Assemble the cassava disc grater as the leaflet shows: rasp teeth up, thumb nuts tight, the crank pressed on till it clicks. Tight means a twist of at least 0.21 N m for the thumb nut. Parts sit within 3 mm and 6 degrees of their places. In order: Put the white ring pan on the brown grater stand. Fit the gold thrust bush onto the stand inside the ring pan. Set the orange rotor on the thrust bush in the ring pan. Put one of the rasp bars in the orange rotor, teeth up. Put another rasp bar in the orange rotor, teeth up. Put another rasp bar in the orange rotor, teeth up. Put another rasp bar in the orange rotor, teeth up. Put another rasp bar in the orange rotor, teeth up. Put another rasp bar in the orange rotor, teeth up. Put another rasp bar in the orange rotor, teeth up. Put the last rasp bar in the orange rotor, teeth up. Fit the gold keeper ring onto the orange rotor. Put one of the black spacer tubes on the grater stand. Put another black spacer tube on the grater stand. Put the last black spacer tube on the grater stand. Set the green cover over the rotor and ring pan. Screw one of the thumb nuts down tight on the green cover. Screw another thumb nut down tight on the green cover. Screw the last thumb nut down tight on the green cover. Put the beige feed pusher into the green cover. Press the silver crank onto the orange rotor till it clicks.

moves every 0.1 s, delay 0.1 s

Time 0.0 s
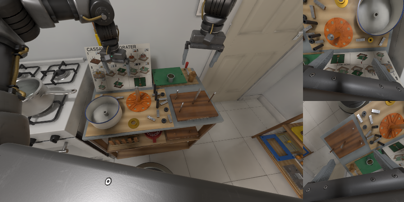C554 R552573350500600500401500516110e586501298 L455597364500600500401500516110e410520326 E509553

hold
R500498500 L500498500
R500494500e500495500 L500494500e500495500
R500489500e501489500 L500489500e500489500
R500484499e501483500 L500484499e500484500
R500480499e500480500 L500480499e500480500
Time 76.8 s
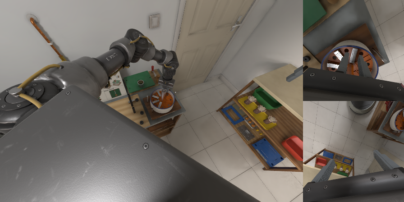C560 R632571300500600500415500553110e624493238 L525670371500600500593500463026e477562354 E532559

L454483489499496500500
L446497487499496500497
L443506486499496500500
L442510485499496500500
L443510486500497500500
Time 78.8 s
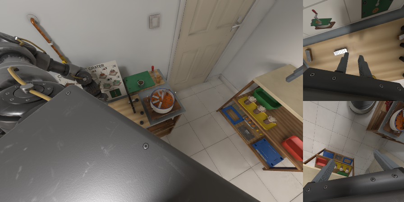C560 R632570300500600500415500553110e625493238 L405681341500600500599500490028e375557324 E532559

L443510487500496500500
L443509487500496500500
L444509487500496500500
L452508489
L463507491501498501500
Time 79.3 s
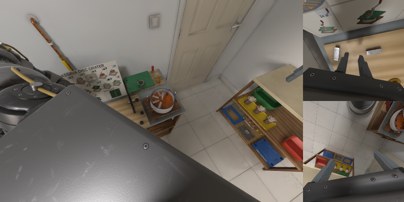C560 R632570300500600500415500553110e625493238 L374686334500600499600500496028e370556318 E532559

L477509494
L489511497500499500500
L497508499
hold
hold
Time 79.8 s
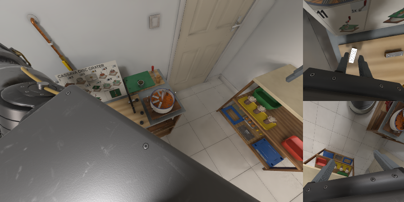C560 R632570300500600500415500553110e625493237 L366690332500600500600500498028e372559320 E532559

hold
hold
L499508499
L499517499
L499519499
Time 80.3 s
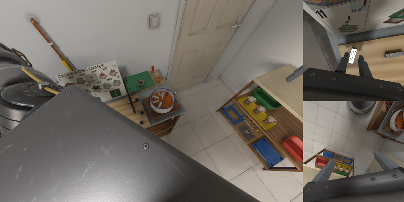C560 R632570300500600500415500553110e625493238 L365693332500600500600500498028e374562322 E532559

L500515500500500500480e505515502
L500508500
hold
hold
hold
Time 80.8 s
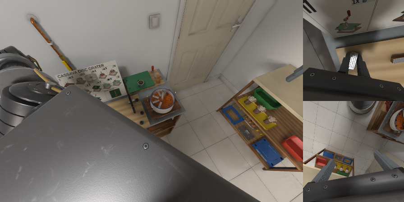C560 R632570300500600500415500553110e625493238 L365698332500600500600500498016e375566322 E532559

hold
L500498500
L500487499
L501476500
L505472500500501500500
